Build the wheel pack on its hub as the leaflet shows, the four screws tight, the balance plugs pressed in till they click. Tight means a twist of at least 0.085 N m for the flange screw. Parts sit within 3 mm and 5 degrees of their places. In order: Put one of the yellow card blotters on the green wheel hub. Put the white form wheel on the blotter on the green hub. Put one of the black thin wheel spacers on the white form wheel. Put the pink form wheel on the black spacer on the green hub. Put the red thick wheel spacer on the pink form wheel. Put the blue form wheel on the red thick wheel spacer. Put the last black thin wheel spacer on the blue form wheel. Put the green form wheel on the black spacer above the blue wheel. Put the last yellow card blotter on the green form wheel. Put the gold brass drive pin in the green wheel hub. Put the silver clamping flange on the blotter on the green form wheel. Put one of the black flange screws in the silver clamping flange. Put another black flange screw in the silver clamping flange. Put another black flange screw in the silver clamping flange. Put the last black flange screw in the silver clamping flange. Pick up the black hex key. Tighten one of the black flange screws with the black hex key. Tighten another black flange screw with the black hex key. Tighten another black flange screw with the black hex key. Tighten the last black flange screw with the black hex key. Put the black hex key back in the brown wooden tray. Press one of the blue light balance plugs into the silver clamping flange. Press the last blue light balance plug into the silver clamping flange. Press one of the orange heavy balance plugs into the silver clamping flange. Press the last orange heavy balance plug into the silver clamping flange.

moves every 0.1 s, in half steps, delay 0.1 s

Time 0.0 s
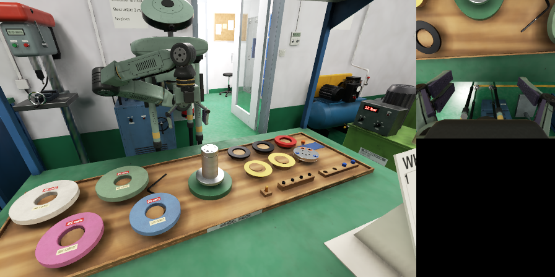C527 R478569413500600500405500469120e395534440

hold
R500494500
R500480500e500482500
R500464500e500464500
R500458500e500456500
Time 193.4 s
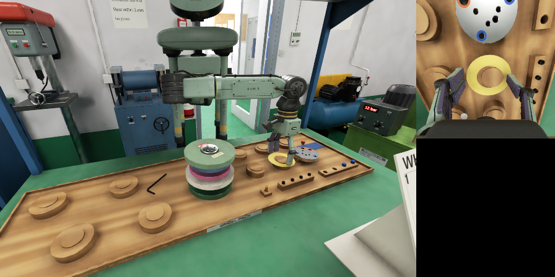C527 R563593396502600496527495404085e472533400

R500502500500500500482
hold
hold
hold
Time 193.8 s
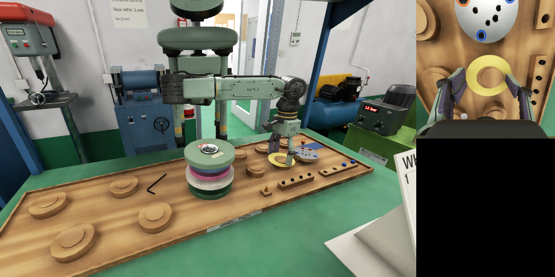C527 R563594396502600496527496404078e472533400

hold
hold
hold
hold
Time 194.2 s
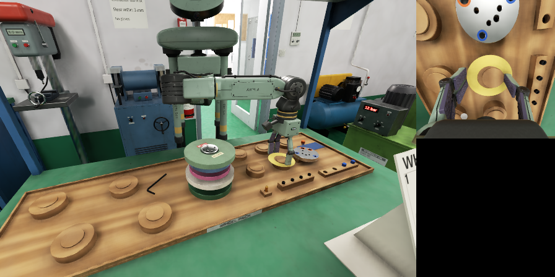C527 R563594396501600496527496404076e472533400

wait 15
R502500493
R502500487
R504500486
hold
hold
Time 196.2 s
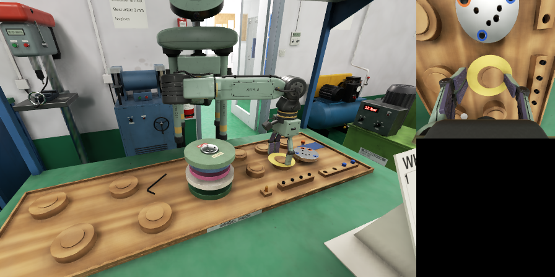C527 R563594396501600496527496404075e472534400

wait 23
R504500486497500500490
hold
hold
hold
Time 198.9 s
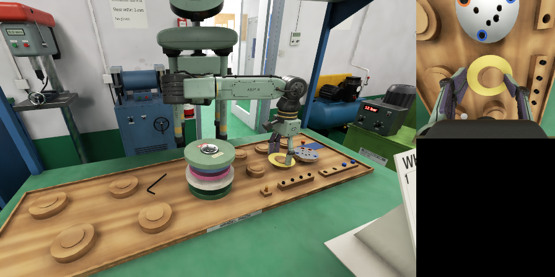C527 R563594396501600496527496404075e472533399

hold
hold
hold
hold
hold
hold
hold
hold
hold
hold
R503500485
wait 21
R504500486
hold
hold
hold
hold
hold
hold
hold
hold
hold
hold
hold
hold
hold
hold
hold
R502500490
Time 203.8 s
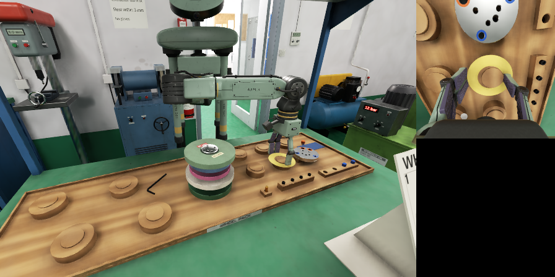C527 R563593396501600496527496404074e472533399

R500502494
R500502497
Re497494503
hold
hold
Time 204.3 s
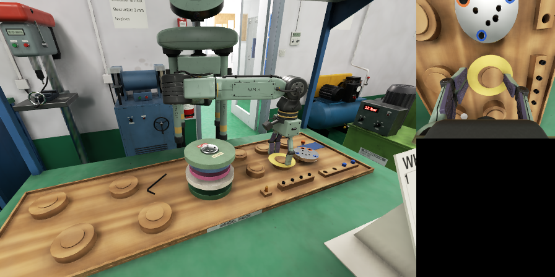C527 R563593396501600496527496404074e472533400

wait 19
R500502497
hold
hold
hold
hold
hold
hold
hold
hold
hold
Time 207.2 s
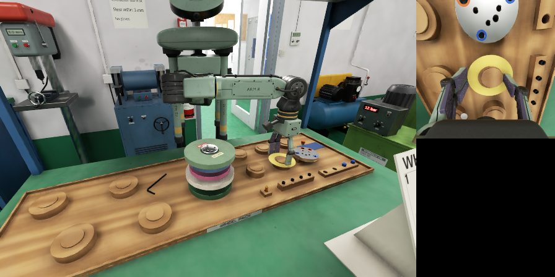C527 R563593395501600496528496404073e472533400

R500502497499500498490
hold
R498504501
R500500500500500500500
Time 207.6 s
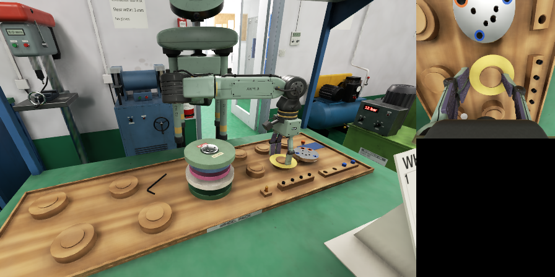C527 R563593395502600495527495404067e472533400

R500500500500500500514
hold
hold
R500500500500500500494
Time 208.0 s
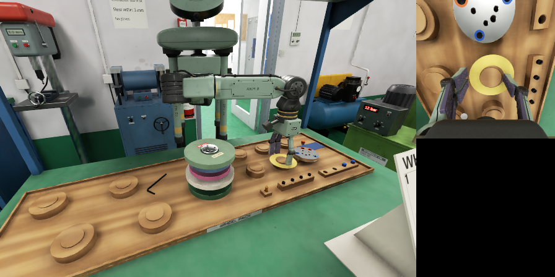C527 R563593395502600495527495404077e472533400

hold
R502502499
R503504492
R504504489
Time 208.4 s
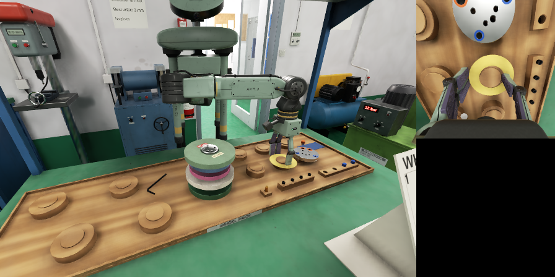C527 R563593395502600495527495404067e472533400

R505504488
R504504489498502501500
R505502490498502501497
hold
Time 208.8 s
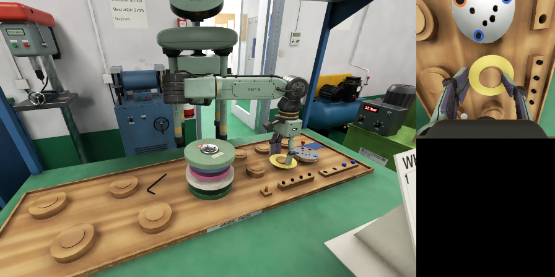C527 R563593394501600496527496404069e473533400

hold
hold
R504504489
hold
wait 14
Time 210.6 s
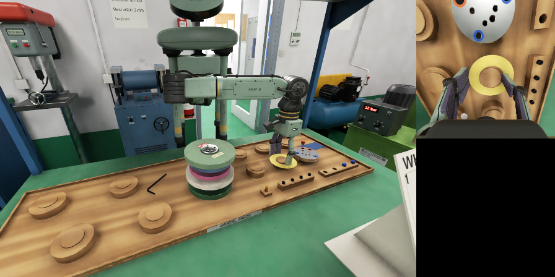C527 R563593394500600496527496404068e473533399

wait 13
R504500489499500496500
R504496489499500496539
R504492486502500493500
R504492486505500493500
R502494490506500492500
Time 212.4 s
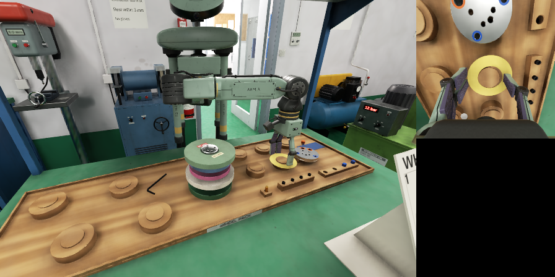C527 R564593393503600497527496404077e472534399

R502496496508500491500
R500496497506500492500
R497498497505500493500
R499500498
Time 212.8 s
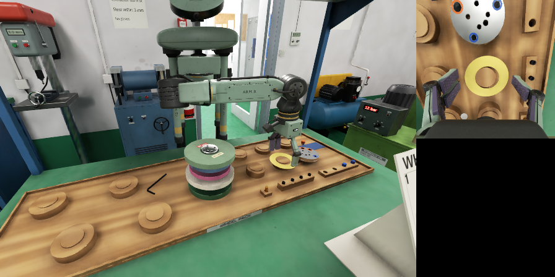C527 R564592392509600502527499404107e469537399

R500500500
hold
hold
R502508499
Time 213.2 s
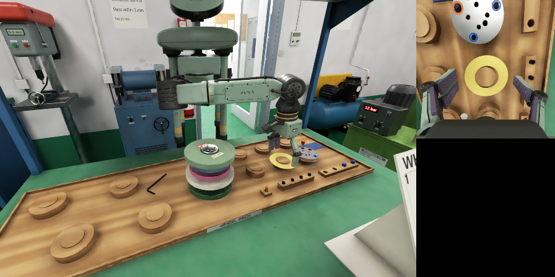C527 R564591392510599503527500404108e468537399

R502518496501498502500
R500520497e502504499
R500516497500500500476
R500508500
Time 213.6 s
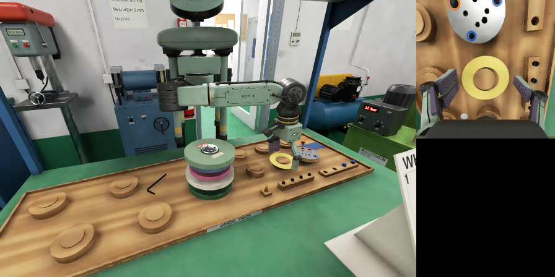C527 R564595391510599503528501404108e469539399

hold
hold
hold
hold
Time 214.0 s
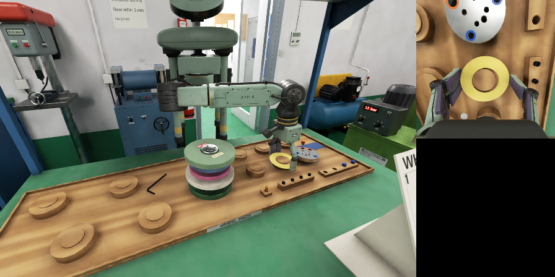C527 R564595391510599503527500404093e468539399

hold
hold
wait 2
R500494500
R499486498
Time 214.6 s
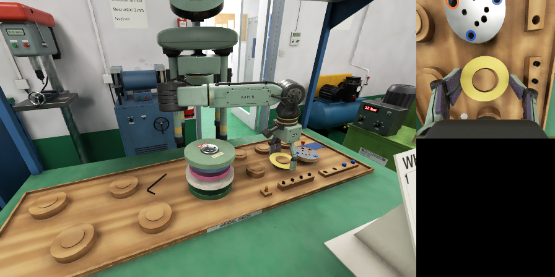C527 R564595391510599503527500404092e468539399

R490474495
R477462488
R453446480500500503500e468474515
R430438471498500504500e450470522
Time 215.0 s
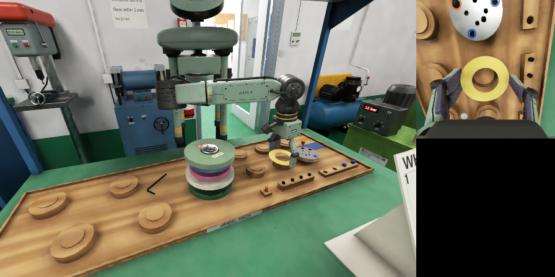C527 R562590390510599503527500404092e466537400

R412434465498500504500e437470528
R401436464500500506500e432474532
R399438463500500506500e439476534
R396438463500500506500e441480535
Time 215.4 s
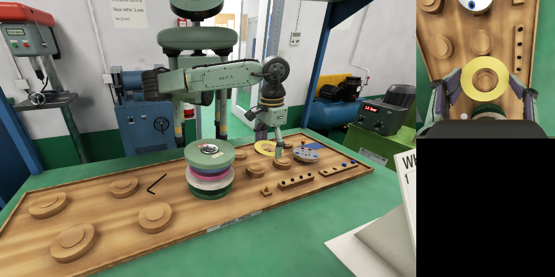C527 R544577384507600502527500404092e454531406

R394444462500500506500e444484536
R394456462498500507500e446488536
R394468462e449494536
R395478461500500506500e452498533
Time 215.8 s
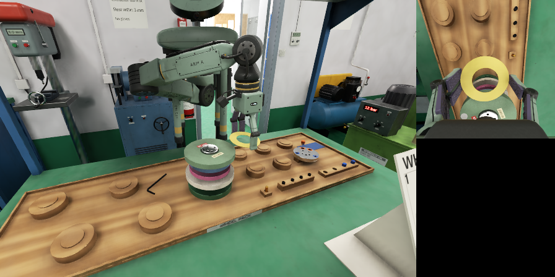C527 R522565376504600501527500404092e441528413

R403486465500500506500e461500528
R417490468500500506500
R445498476498500504500
R471502488
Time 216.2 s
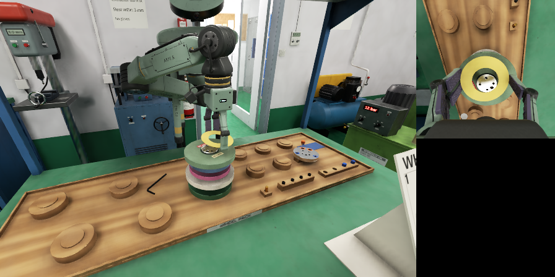C527 R501561369501600501528500404092e432528420

R490506495
hold
hold
R501502502
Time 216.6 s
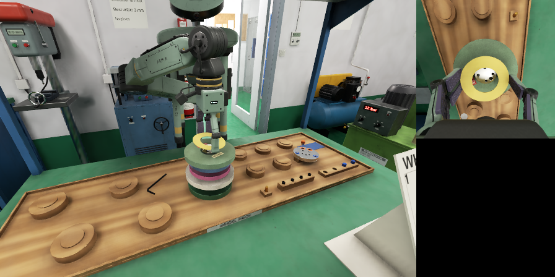C527 R497562367500600500528500404092e431529421

hold
hold
R502510499
R504520499500502500500
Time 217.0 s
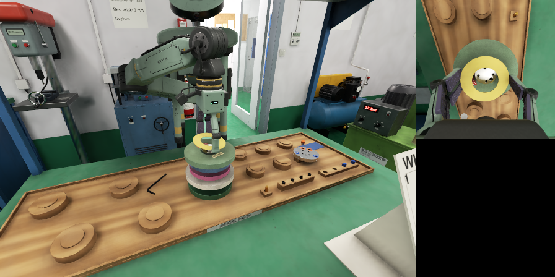C527 R497562367500600500528500404092e431529421

R504524499
R501520502
R498514501
R497508500
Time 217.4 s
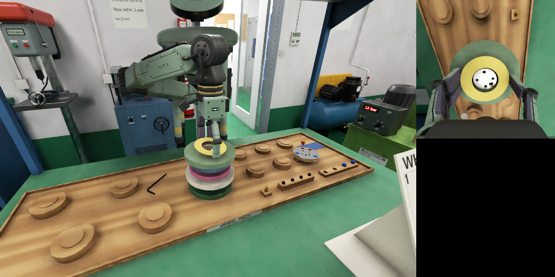C527 R498566367500600500527500404092e430531420

R496504501e497494505
Re497494505
hold
R498500501
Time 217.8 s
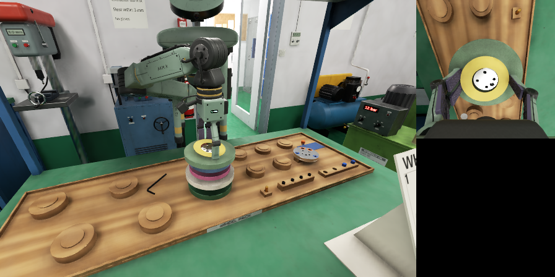C527 R498567367500600500527500404092e429531421

hold
hold
R498500501500500500516
hold
hold
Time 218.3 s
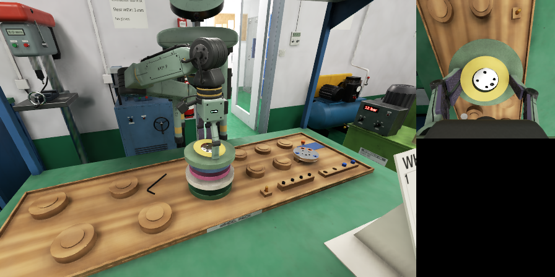C527 R497567367500600500527500404094e429531421

hold
hold
hold
R500496500
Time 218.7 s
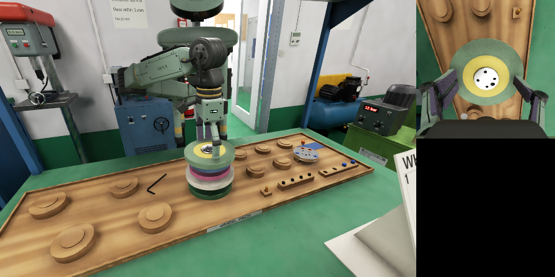C527 R497567367500600500527500404108e429531421

R500490500
R500486500
R500484500
R500488500
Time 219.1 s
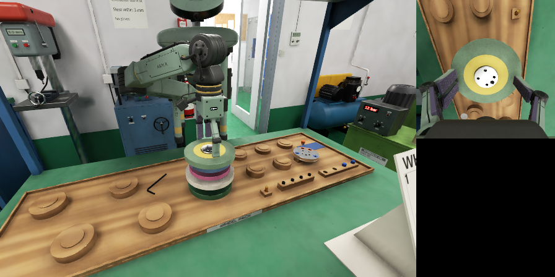C527 R497565367500600500527500404108e430531421

R500494500
hold
hold
R504492499
R513486497500500500460
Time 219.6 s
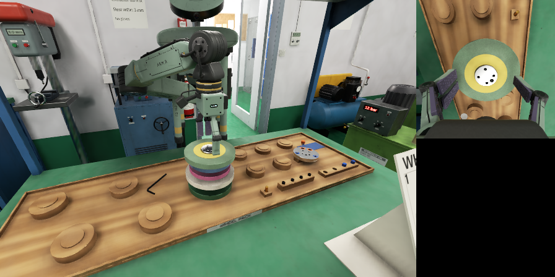C527 R497564367500600500527500404108e430530421

R533482493500500500460
R553484488500500500460e544478475
R579490482500500500460
R595502476500500500460
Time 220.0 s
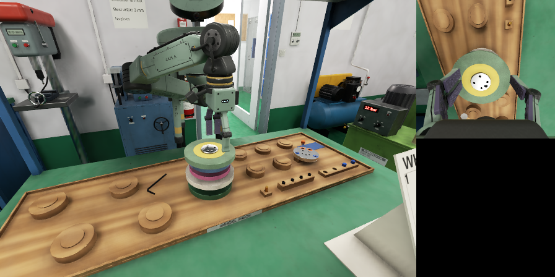C527 R506560365500600500527500404093e436527418

R597520475498500501460
R593538476498500501460e571510460
R580564479499500498460e556518467
R572586480499500498463
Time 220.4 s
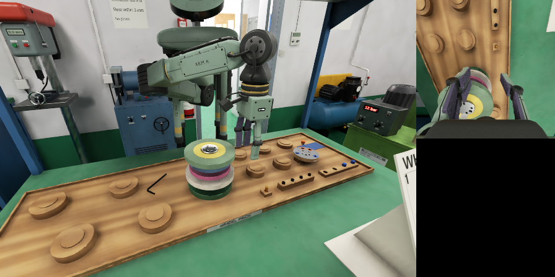C527 R526565360499600501527501404057e452527408

R564594482
R555584487
R538560491e522528486
R522536495e510514494
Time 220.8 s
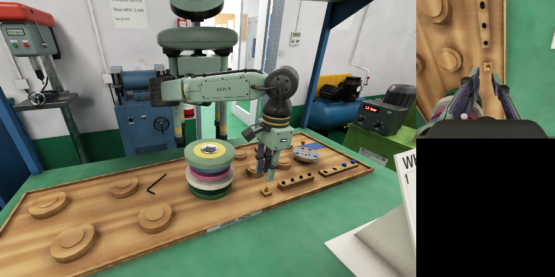C527 R539584357499600501527501404024e461536401

R509516498
R503506500
hold
hold
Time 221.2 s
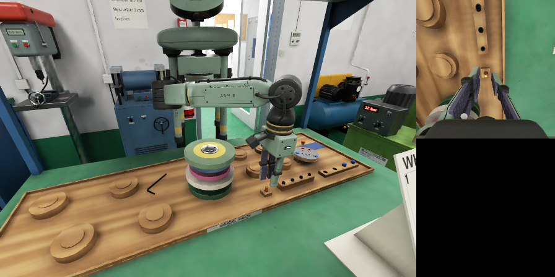C527 R541587356500600500527500404024e463537400

R500510500
R501520502
R500528500
R500530500
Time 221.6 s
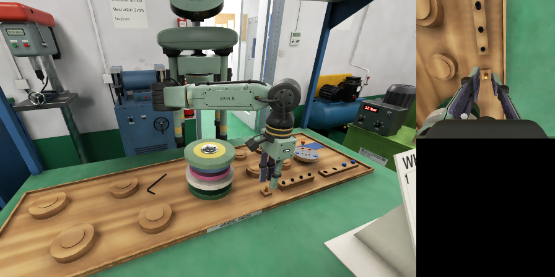C527 R541590356500600500527500404024e463539400

R500522500
R500512500
R500504500
hold
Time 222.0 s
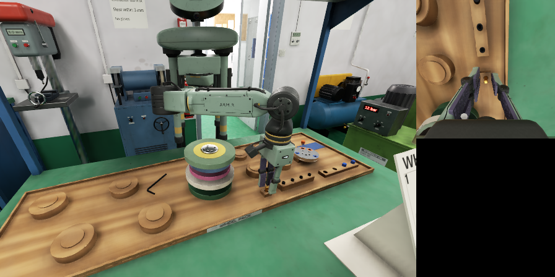C527 R541594356500600500527500404024e462541400

hold
hold
R500500497499500498476
hold
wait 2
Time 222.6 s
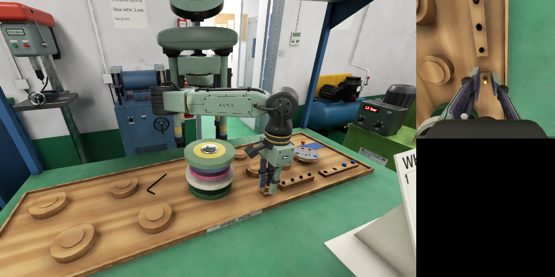C527 R541594356501600500527499404020e462542400

hold
hold
hold
hold
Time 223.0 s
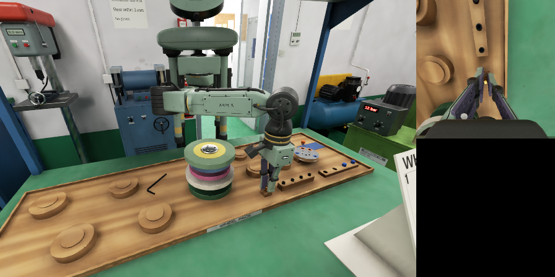C527 R541594356501600500527499404007e462542400

hold
hold
R500494500
R500486500
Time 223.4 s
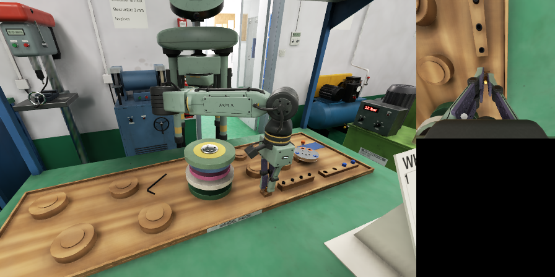C527 R541594356501600500527499404007e462542400

R500470500e501480504
R494454500501502502500e507470505
R482434500501510502500e494466511
R464418502500520500500e480460517
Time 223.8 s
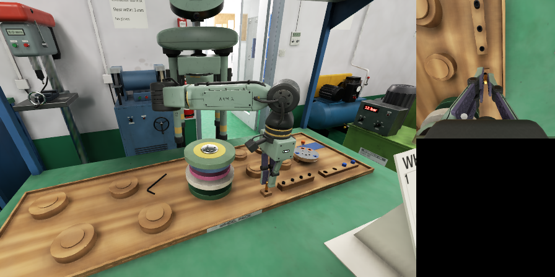C527 R540588356500600500526500403007e463538401

R443408504500532500500e464452526
R427406507502542499500e455450534
R414410511502548499500e447450540
R408422513501552502500e443456544
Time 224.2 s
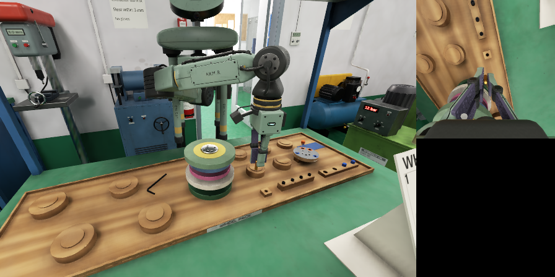C527 R529569357501600499504499400007e456528406

R398444514501558502500e436464548
R395466514501560502500e432476550
R404486514503554500500e438486548
R425496512503544500500
